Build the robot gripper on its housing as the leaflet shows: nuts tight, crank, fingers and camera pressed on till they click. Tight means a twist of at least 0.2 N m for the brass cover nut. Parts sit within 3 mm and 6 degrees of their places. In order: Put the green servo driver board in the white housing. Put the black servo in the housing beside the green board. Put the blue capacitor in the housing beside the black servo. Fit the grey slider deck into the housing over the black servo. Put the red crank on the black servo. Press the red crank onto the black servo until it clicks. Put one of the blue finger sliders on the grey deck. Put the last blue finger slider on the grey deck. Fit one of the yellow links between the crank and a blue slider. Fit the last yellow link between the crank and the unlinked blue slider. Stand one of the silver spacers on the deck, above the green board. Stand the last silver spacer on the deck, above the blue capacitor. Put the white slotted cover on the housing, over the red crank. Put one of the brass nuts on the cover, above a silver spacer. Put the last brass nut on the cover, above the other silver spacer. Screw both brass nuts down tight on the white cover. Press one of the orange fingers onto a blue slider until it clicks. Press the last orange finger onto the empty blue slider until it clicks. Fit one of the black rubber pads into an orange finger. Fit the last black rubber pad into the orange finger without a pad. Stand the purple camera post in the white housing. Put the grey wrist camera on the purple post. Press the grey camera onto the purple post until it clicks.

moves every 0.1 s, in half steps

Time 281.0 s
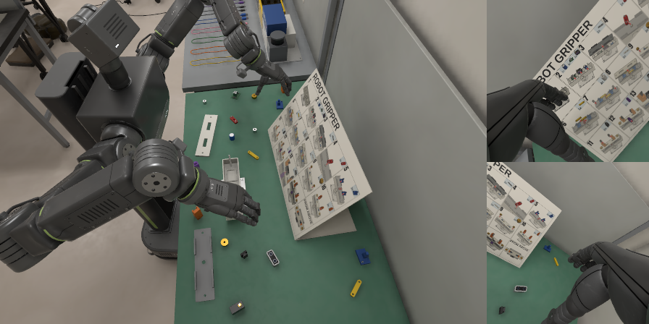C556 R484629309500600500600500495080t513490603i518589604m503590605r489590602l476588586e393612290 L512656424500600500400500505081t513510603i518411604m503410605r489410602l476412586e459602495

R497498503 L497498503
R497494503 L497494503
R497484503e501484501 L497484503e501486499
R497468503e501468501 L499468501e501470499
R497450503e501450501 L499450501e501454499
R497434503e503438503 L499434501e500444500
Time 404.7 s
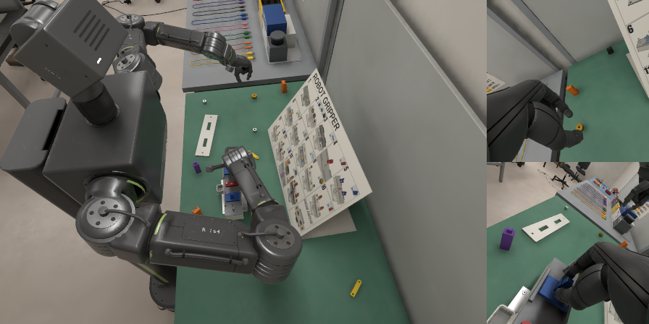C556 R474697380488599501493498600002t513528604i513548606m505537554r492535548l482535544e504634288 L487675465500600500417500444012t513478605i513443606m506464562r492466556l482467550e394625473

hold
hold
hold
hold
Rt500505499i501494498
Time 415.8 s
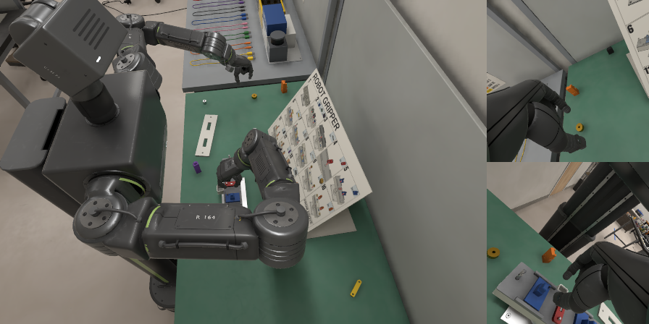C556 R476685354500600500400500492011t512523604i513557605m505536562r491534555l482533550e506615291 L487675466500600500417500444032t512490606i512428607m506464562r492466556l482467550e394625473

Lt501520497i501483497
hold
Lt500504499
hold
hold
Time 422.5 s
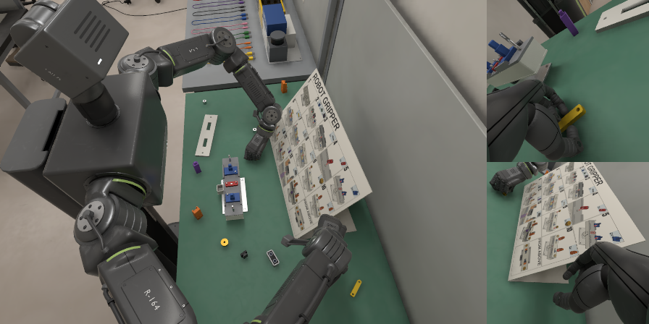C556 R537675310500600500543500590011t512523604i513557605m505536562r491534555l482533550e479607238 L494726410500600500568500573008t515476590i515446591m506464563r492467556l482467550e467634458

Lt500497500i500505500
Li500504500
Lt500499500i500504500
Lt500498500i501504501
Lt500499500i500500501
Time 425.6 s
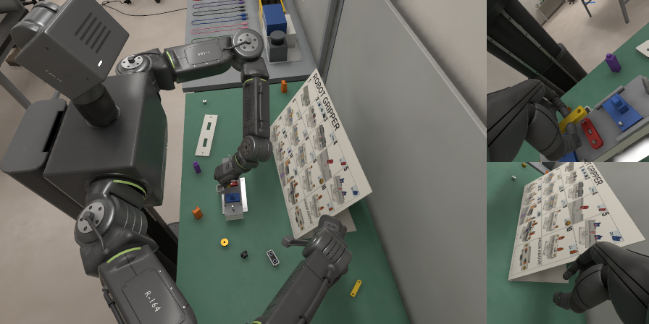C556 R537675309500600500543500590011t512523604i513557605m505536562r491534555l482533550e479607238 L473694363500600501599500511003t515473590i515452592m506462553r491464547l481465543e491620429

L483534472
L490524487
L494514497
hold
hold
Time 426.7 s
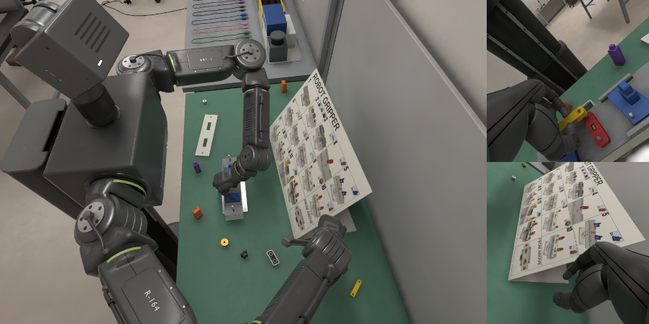C556 R537675309500600500543500590011t512523604i513557605m505536562r491534555l482533550e479607238 L471700360497600500600503509003t515473590i515452592m506462553r491464547l481465543e492625425

L499506501
hold
hold
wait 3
L499504501
L499506501500498500500t500495498i501506496r500499500
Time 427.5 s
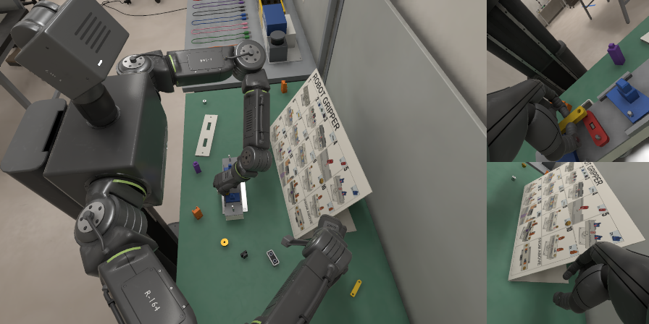C556 R537675309500600500543500590011t512523604i513557605m505536562r491534555l482533550e479607238 L471700360497600499600503509003t515473590i515452592m506462553r491464547l481465543e492626425

L499510501
L499512501
L497512503
L497510503
hold
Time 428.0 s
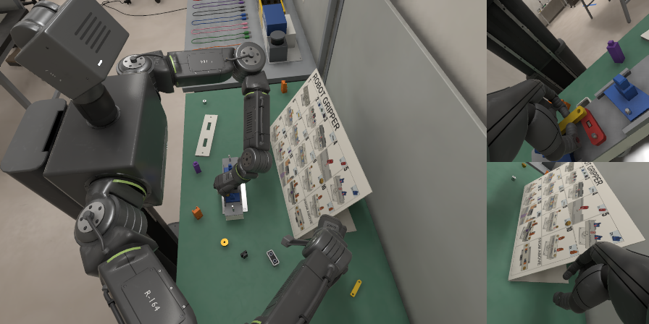C556 R537675309500600500543500590011t512523604i513557605m505536562r491534555l482533550e479607238 L471703360496600500599504510003t515473590i515452591m506462553r491464547l481465543e491627425

hold
hold
hold
Lt500497499i501503498
Lt500499500i500501500
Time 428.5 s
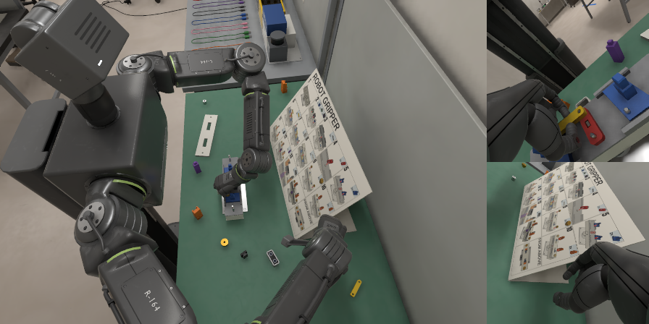C556 R537675309500600500543500590011t512523604i513557605m505536562r491534555l482533550e479607238 L471703360497600500599503510003t515473590i515452591m506462553r491464547l481465543e491628425

Lt500501500i500499500
Lt500502500i500498500
Lt500503500i500498500
Lt500503500i500497500
L499494501t500502500i499496500m500500502r500500501l500500501e501492499
L499486501t500499500m500500505r500502503l500501503e501490499
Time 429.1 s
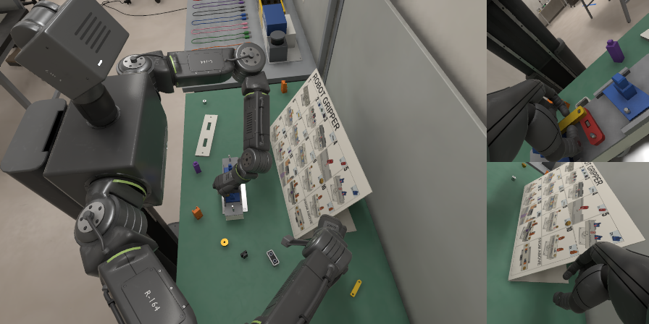C556 R537675309500600500543500590011t512523604i513557605m505536562r491534555l482533550e479607238 L471703360497600500599504510009t515477590i515448591m506462553r491464547l481465543e491627425

L499476501t500499500m500502506r500502506l501502505e501484501
L499464501i500499500m499501506r500501503l500501503e501476504
L497450503m499500504r500500502l500500502
L496440501m500499503r500500502l500500501
L496432501l501500501
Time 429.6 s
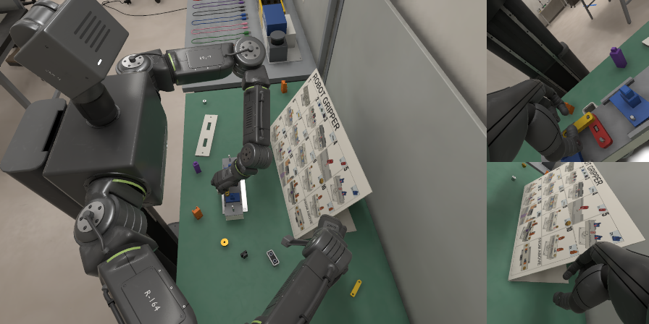C556 R537675309500600500543500590011t512523604i513557605m505536562r491534555l482533550e479607238 L471696360497600499599503510009t515476590i515446592m505463561r491465552l481467547e492623426

L497432500m500500501l501500501
L501444493r500500502l501500501
L504462484500500503500l500500501
L501480484l500500501e507486482
Lr500501501l500500501e504496487
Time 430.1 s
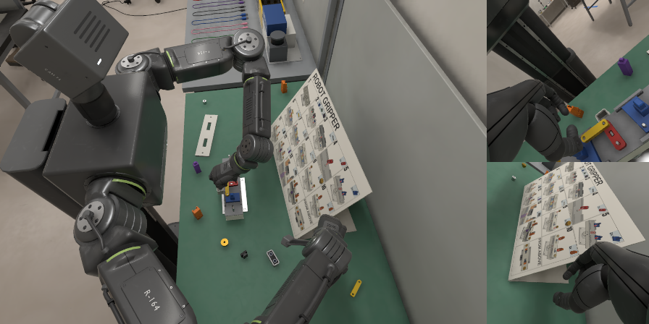C556 R537675309500600500543500590011t512523604i513557605m505536562r491534555l482533550e479607238 L471687358496600499599504510009t515476590i515446592m505463562r491466555l482467549e492618426

L499496496500500500500
hold
hold
hold
hold
Rt500496501i499505501
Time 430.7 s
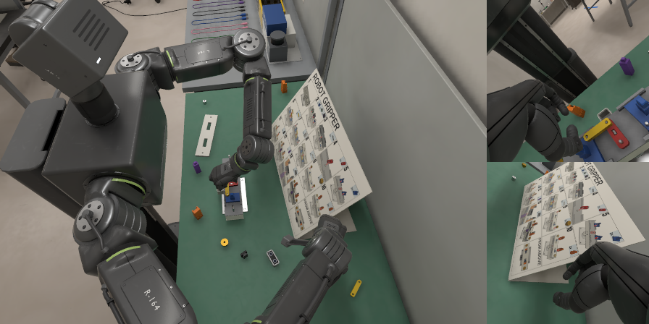C556 R537675309500600500543500590011t512523604i513557606m505536562r491534555l482533550e479606238 L472686357496600500599504509009t515476590i515446592m505463562r491467556l482467550e492617425

Rt500486502i499515502
Rt500476501i500525500
Rt501473498i501525497
Rt501480496i501516496
hold
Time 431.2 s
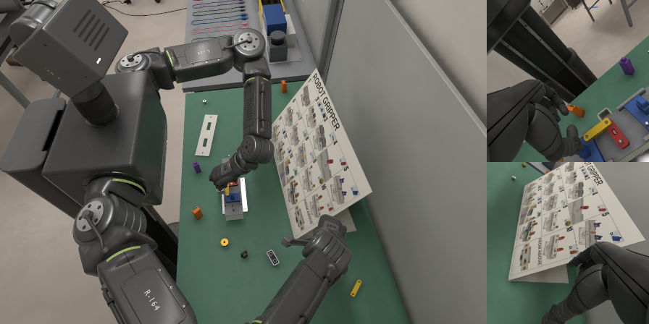C556 R537675309500600500543500590054t513494604i513585605m505536562r491534555l482533550e479606238 L472686357496600500599504509009t515476590i515446592m505463562r491467556l482467550e492617425

Rt500496499
hold
hold
hold
R513496487500504500500t500502500i500499500 L472496500
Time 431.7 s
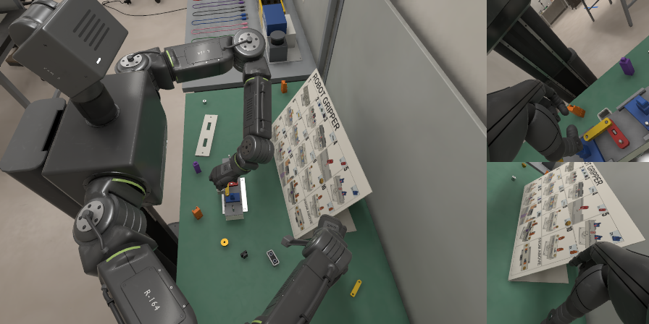C556 R537675309500600500543500590059t513489603i513585605m505536562r491534555l482533550e479606238 L472686357496600500599504509009t515476590i515446592m505463562r491467556l482467550e492617425

R530496473500512500500t500507501i500494497 L445492496
R549502456500532500500t500509499i500490491 L412492492e504492490
R562510446500552500500t500512494i500490489 L395496492
R566520442500570500500t500513487i500491489e500508500 L402502493
R565528443499580499500t500510488i501490493e504518501 L421504495
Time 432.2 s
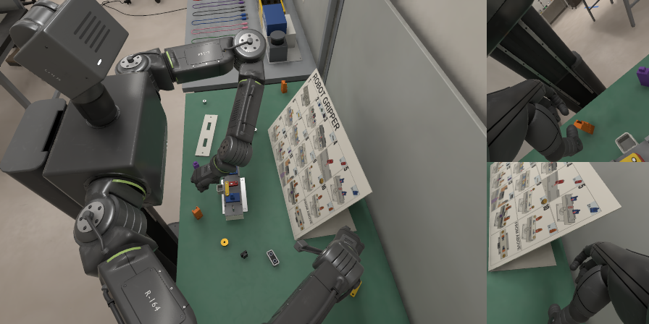C556 R546677301499600500566500576033t514507595i513569593m505536562r491534555l482533550e479607237 L456686356497600500600503509009t515476590i515446592m505463562r491467556l482467550e493617423

R559536449499586499500t500510493i501490497 L449504497
R555540456500588497500t500510497i500494499
R548544460500588497500t501511499i500495500
R544548464500588497500t500503499i500496500
R541552467499588496500
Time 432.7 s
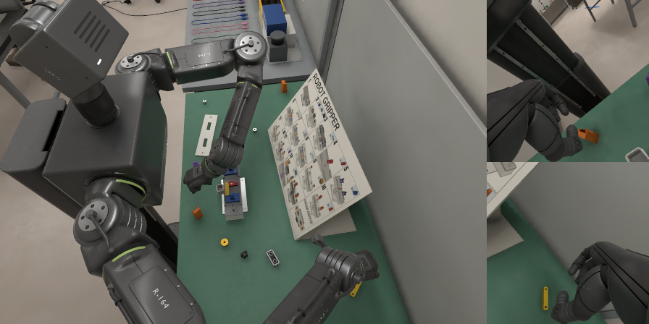C556 R556685292498600500596501529016t514519590i514558592m505536562r491534555l482533550e481611239 L452686355496600500599504509009t515476590i515446592m505463562r491467556l482467550e493617421

R535556470499590496500t500499500
R532562473497590497500t500502500i500499500
R530568476497590497500t501503500e548542554
R527576479499590499500t500501500i500497499m500500499e550546563
R523584483497588497500t500501500i500499500m500501500e551554570
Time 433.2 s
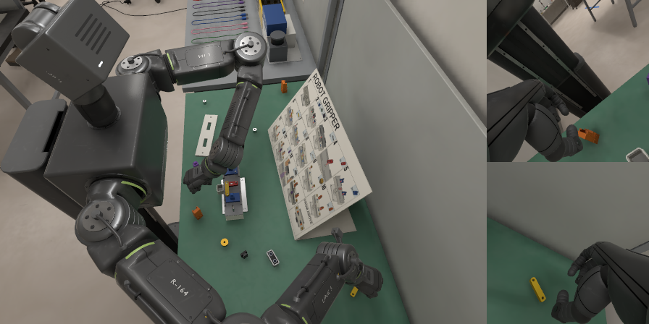C556 R563698287499600501596501472013t514520590i514556591m505536562r491534555l482533550e489619247 L452686355496600500599504509009t515476590i515446592m505463562r491467556l482467550e493618421

R517592486499580496500t500501500i500501500m500500501e546560573
R510598490497568497500m500500501
R506586494499546499500
R501570499499526499500
R500544500
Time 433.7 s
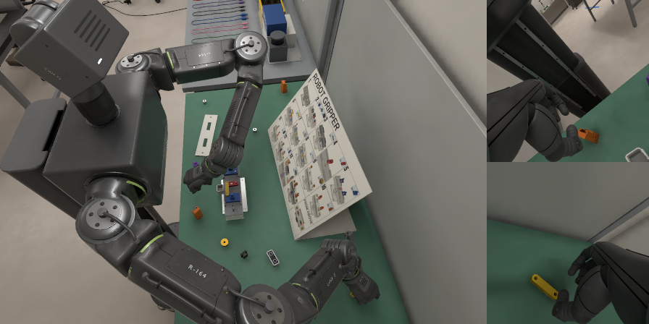C556 R565713285499600500581501441013t514521590i514558591m505537563r491534555l482533550e495629258 L452686355496600500599504509009t515476590i515446592m505463562r491467556l482467550e493617421

hold
hold
hold
hold
hold
R501514507
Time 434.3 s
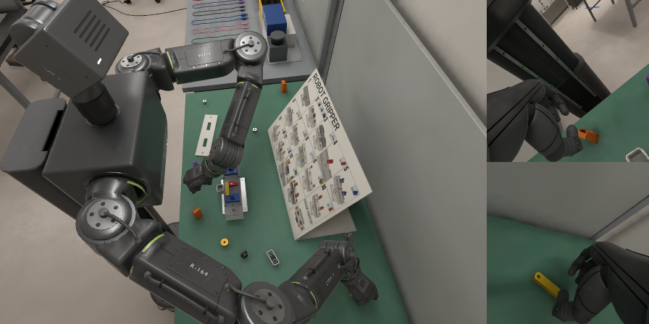C556 R565716285500600500580500440013t514521590i514558591m505537563r491534555l482533550e495631259 L452686355496600500599504509009t515476590i515446592m505463562r491467556l482467550e493617421

R507528513500502500500
R507544513
R504548510
R500542506
R497532503
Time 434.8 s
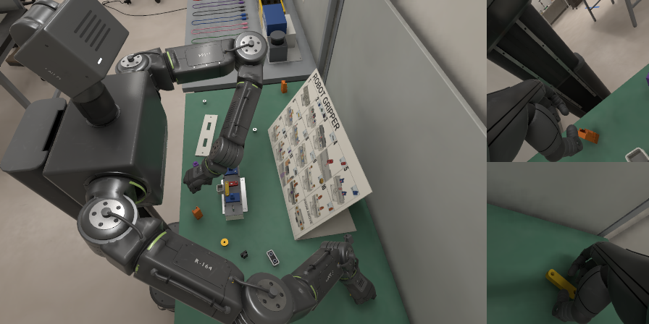C556 R567724286499600500579501439013t514521590i514558591m505537563r491534555l482533550e496636264 L452686355496600500599504509009t515476590i515446592m505463562r491467556l482467550e493617421

R497520503
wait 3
R497500500
hold
Rt500502500i500498501
Rt500505500i500496501
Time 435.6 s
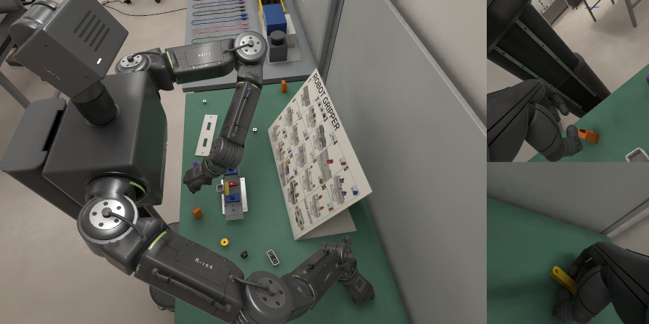C556 R567726286500600500579500439012t514522590i514557591m505537563r491534555l482533550e496638265 L452686355496600500599504509009t515476590i515446592m505463562r491467556l482467550e493617421

Ri500496501
Ri501495500
Ri501495500
Rt500501500i500495500
Rt500502500i500496501
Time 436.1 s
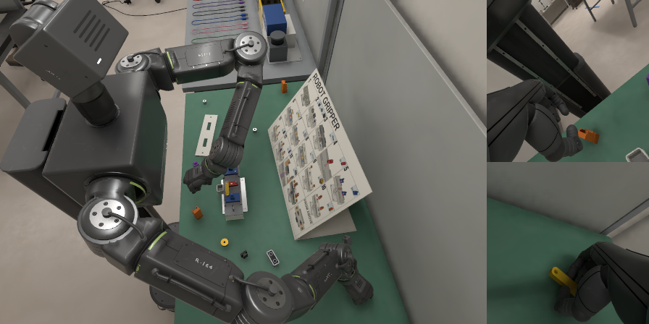C556 R567726286500600500579500439004t514527590i515550591m505537563r491534555l482533550e496638265 L452686355496600500599504509009t515476590i515446592m505463562r491467556l482467550e493617421

Ri500496501
Rt501500499i500499499m500500499
Rt501502498i501497498m500500498r500500498l500500498
Rt501504497i501496497m500500497
Rm500500497r500500497
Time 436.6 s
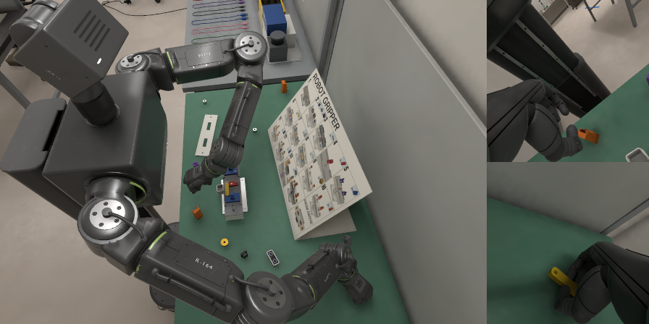C556 R567726286500600500579500439003t515527589i516548590m505537561r491534554l482533548e496638265 L452686355496600500599504509009t515476590i515446592m505463562r491467556l482467550e493617421

Rt500505499i500495499m500500497l501500498
Rm500500497r500500498
Rr500500498l500500498
Rt501506498i501494498m500500497r500500498l500500498
Rr500500498
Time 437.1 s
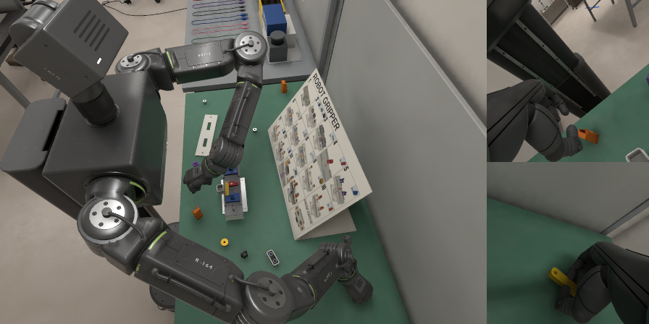C556 R567726286500600500579500439002t514527590i515548591m505537556r492534551l482533546e496638265 L452686355496600500599504509009t515476590i515446592m505463562r491467556l482467550e493617421

R499496501
R497478500m500500498r500501498l500501498e504484496
R494454500e503468483
R489418500e498446465
R476392499i501494497m500501499r500501499l500501499e490434448
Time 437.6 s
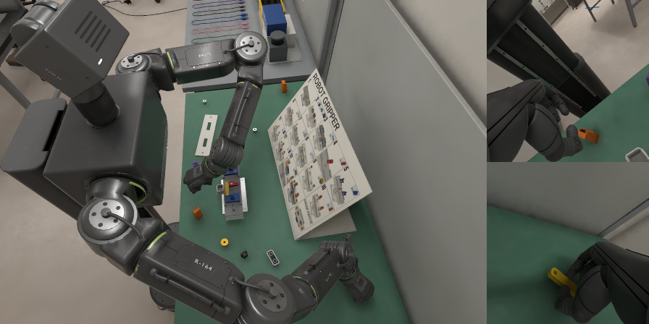C556 R566723286500600500579500439002t514527590i515548592m505537554r492534548l482534543e497634263 L452686355496600500599504509009t515476590i515446592m505463562r491467556l482467550e493617421

R456372496e478424434
R438368495e467424425
R419384493e459436425
R409408492r500501499e453450428
R415440492e460470446
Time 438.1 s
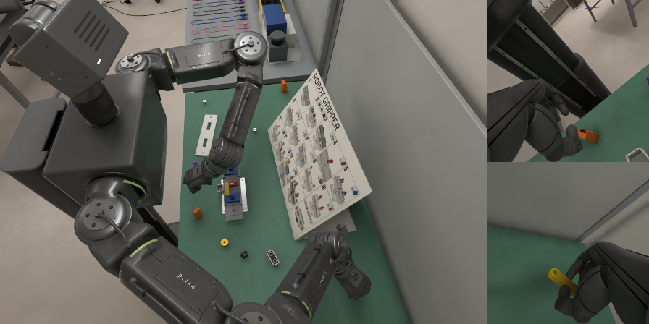C556 R556699285501600500579499439003t515527590i515548592m505538553r492535547l482535543e490621249 L452686355496600500599504509009t515476590i515446592m505463562r491467556l482467550e493617421

R429468495e470482462
R453486496499500501500
R473496499
hold
hold
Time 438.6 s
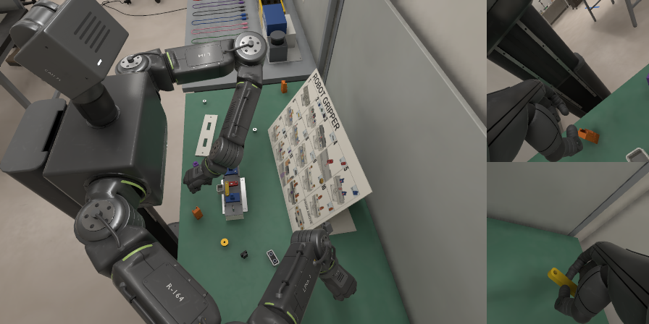C556 R547695284500600500579499439003t515527590i515548592m505538553r492536547l482535543e486619244 L452686355496600500599504509009t515476590i515446592m505463562r491467556l482467550e493617421

hold
hold
hold
B495503500
B487508500
B476515499
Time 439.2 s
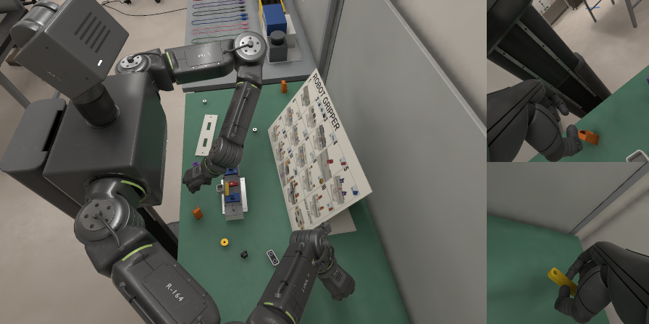C556 R545696285500600500579500439003t515527590i515548592m505538553r492536547l482535543e484619245 L450686356496600500599504509009t515476590i515446592m505463562r491467556l482467550e491617422

B467521499
B459526498
B452530498
B446533498
B442536498
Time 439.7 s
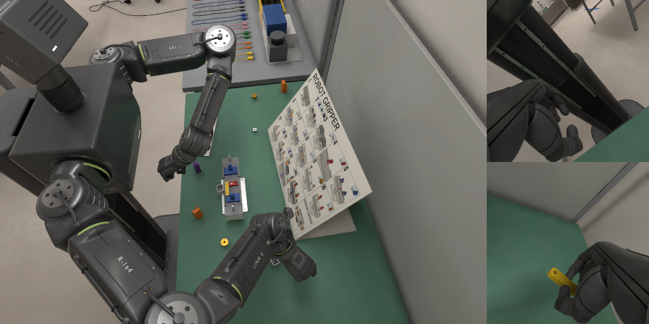C556 R521695296500600500579500438003t515527590i515548592m505538553r492536547l482535543e460619256 L427686367496600500600504509009t515476590i515446592m505463562r491467556l482467550e469617433

B441537498
B440538498
B441537498
B445535498
B450531498
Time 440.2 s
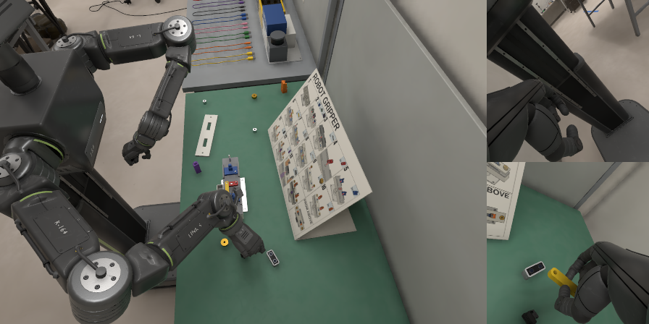C556 R489695311500600500578500438003t515527590i515548592m505538553r492536547l482535543e428619271 L395686383496600500600504508009t515476590i515446592m505463562r491467556l482467550e438617449

B456527499
B464522499
B473517499
Rt500506498i502494496 B483511499
B492505500
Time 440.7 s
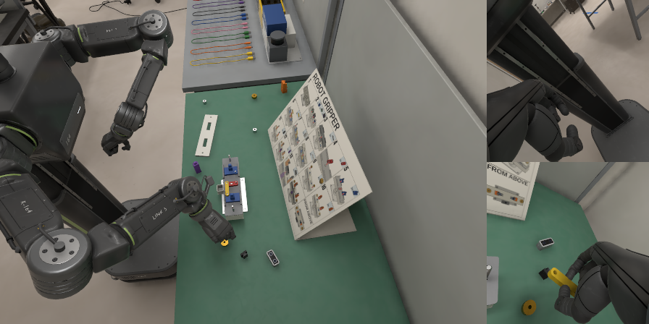C556 R472695319500600500578499438003t515527590i515548592m505538553r492536547l482535543e410619280 L378686392496600499600504508009t515476590i515446592m505463562r491467556l482467550e420617457

hold
hold
hold
hold
hold
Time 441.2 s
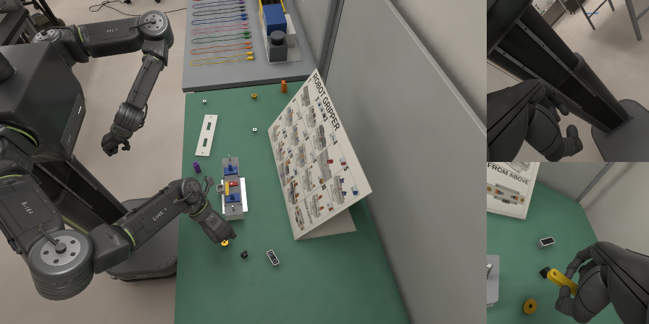C556 R472696319500600500578500438003t514527590i517547591m505538553r492536547l482535543e410619280 L378686392496600500600504508009t515476590i515446592m505463562r491467556l482467550e420617458

hold
hold
hold
R503494523500498500500
R504486549500492500500
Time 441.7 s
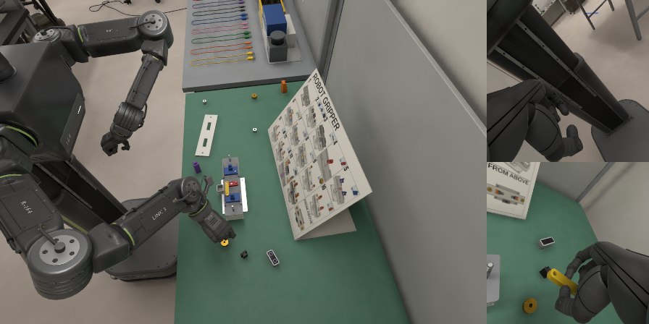C556 R471695319500600500578500438003t514527590i517547591m505538553r492536547l482535543e410619280 L377686392496600500600504508009t515476590i515446592m505463562r491467556l482467550e420617458

R510480586500476500500
R516476617500458500500e541490549
R519476640500438500500e546488559
R522476654500424500500e547488566
R523482661501416499500e547488572
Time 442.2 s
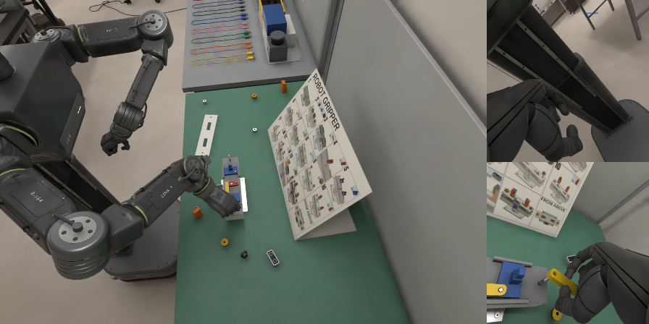C556 R475692340500600499592500461003t514527590i517547591m505538553r492536547l482535543e417617289 L377686392496600500600504508009t515476590i515446592m505463562r491467556l482467550e420617458

R523492664501416499500
R520510653501428499500
R518526633501442499500t502506498i500494496
R512538596503462500500
R507540561
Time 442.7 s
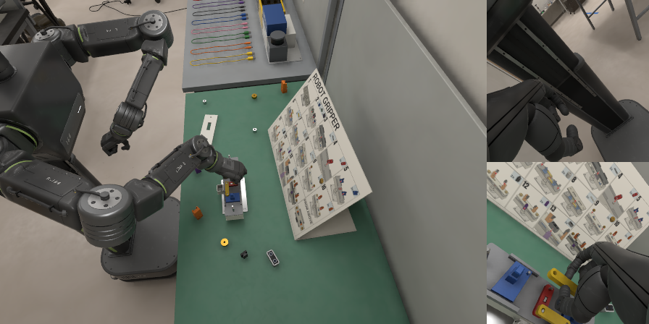C556 R479694367500600499600500504003t515527590i517547591m505538553r492536547l482535543e425619303 L377686392496600500600504508009t515476590i515446592m505463562r491467556l482467550e420617457

R503534531
R499524513
R497514506
hold
hold
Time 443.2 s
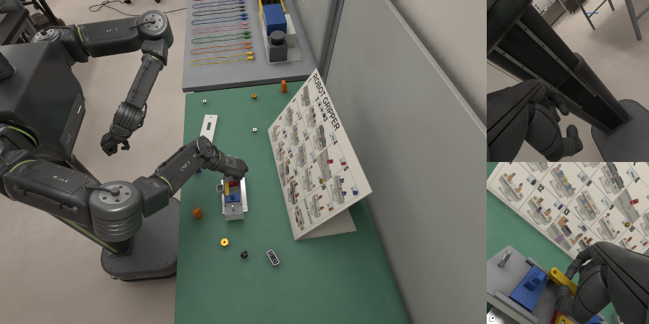C556 R479698371500600500600500508003t515527591i516547591m505538553r492536547l482535543e426622306 L377686392496600500600504508009t515476590i515446592m505463562r491467556l482467550e420617457

hold
R497500500
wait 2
R496502499499500499500
R494504497499498499500
R494508497
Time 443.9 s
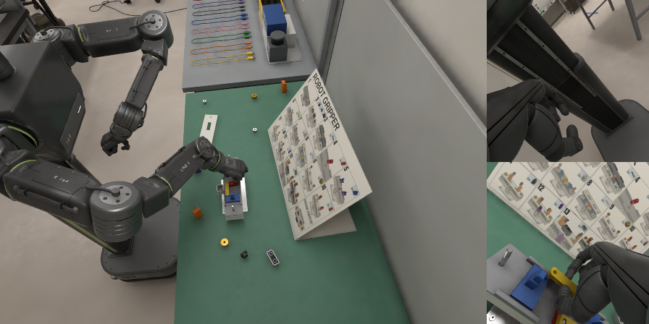C556 R479699371500600500600500508003t515527591i516547591m505538553r492536547l482535543e426623306 L377686392496600500600504508009t515476590i515446592m505463562r491467556l482467550e420617457

R496508499
R497506500
hold
hold
hold
R497502500500500497500
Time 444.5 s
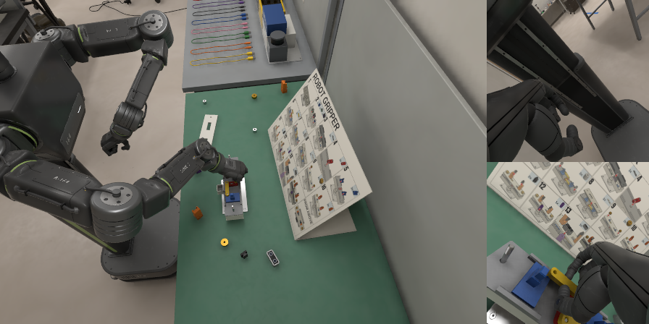C556 R479700370500600500600500509003t515527591i516547591m505538553r492536547l482535543e426623306 L377686392496600500600504508009t515476590i515446592m505463562r491467556l482467550e420617457

R499504501
R499508501
R499510501
R497510500
R497510500e503504508
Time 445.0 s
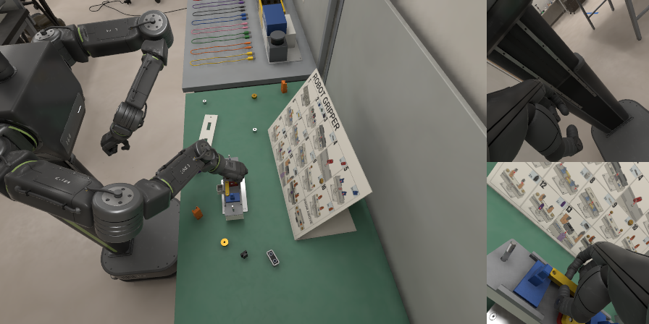C556 R479702371501600500600499509003t515527591i516547591m505538553r492536547l482535543e426625307 L377686392496600500600504508009t515476590i515446592m505463562r491467556l482467550e420617457

Re501500504
hold
hold
hold
Rt501504499i500496498
Rt500502499i500498499
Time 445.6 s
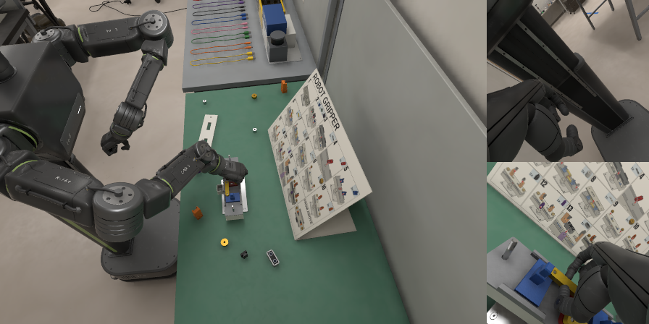C556 R479703371501600500600499509003t515527591i516547591m505538553r492536547l482535543e426625307 L377686392496600500600504508009t515476590i515446592m505463562r491467556l482467550e420617458

Rt500499500i500501500
Rt500499500i500501500
Rt500498500i500502500
Rt500497500i500502500
R499494501t500497500i500503500
R499486501t500499500i500504500m500499503r500499502l500499502
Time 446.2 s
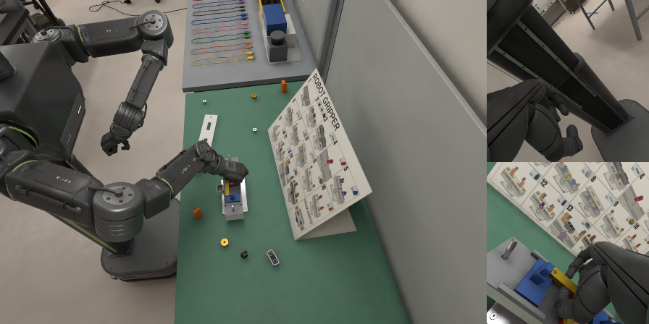C556 R479703370501600500600499509008t515523591i516551591m505538553r492536547l482535543e426625307 L377686392496600500600504508009t515476590i515446592m505463562r491467556l482467550e420617458

R499474501t500501500i499503500m500500505r500499503l500499503
R497462500i499502500m500500505r500500504l501498503
R497450500m500500505r500500504l501499504
R497438500m500499504l500500503
R497430500m500499503l500500503e499458490
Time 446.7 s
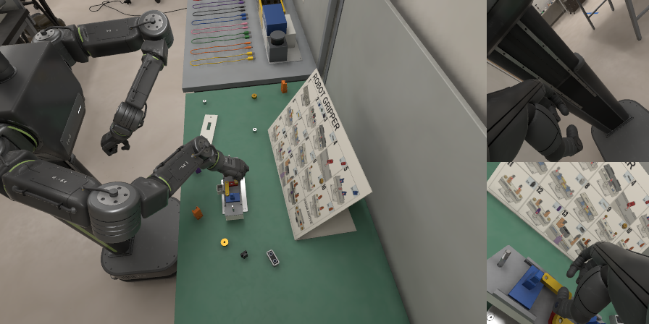C556 R479696370502600500600498509009t515524591i515554591m505537560r492535552l482533548e426621305 L377686392496600500600504508009t515476590i515446592m505463562r491467556l482467550e420617458

R497430500m500500502r500500502e500458489
R497444492e494462486
R497462483l500500501
R499478484r500499501
hold
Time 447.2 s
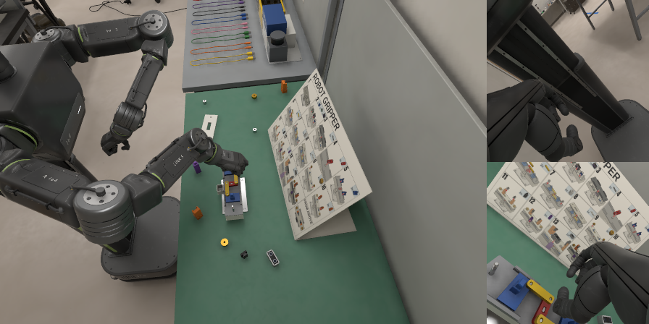C556 R479687369502600500600498509009t515524591i515554591m505537562r492535554l482533550e425615302 L377686392496600500600504508009t515476590i515446592m505463562r491467556l482467550e420617458

hold
R499498499r500500501
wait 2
Lt500500501i500499502
Lt500506507i498492508
Lt500518513i498479513
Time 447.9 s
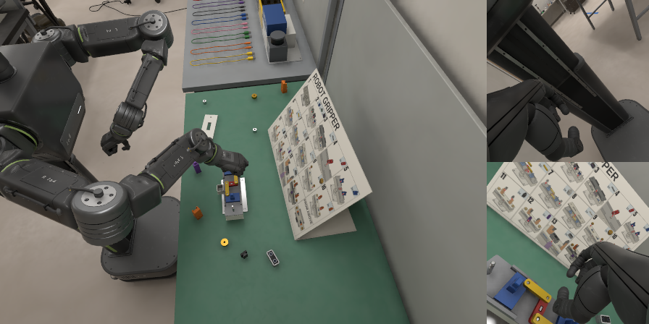C556 R479686368501600500600499509009t515524591i515554591m505537562r492534556l482533550e424614302 L377686392496600500600504508015t515479595i513440598m505463562r491467556l482467550e420617458

Lt499527512i498472510
Lt500527505i500477503
Lt499517500i501488498
Lt499508499
hold
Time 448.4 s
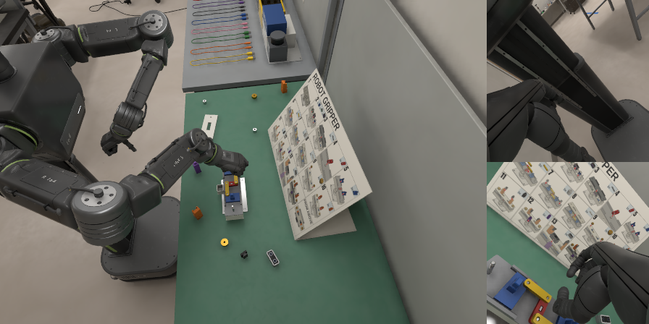C556 R479686368501600500600499509009t515524591i515554591m505537562r492534556l482533550e424614302 L377686392496600500600504508059t513510603i513415605m505463562r491467556l482467550e420617458

Lt499501500
hold
R493492496 L503498511t500495501i500505500
R487480487 L514496528t500489501i500511500
R476464470 L533494555500492500500t500487501i500510500
R462450451 L553494586500480500500t500490500
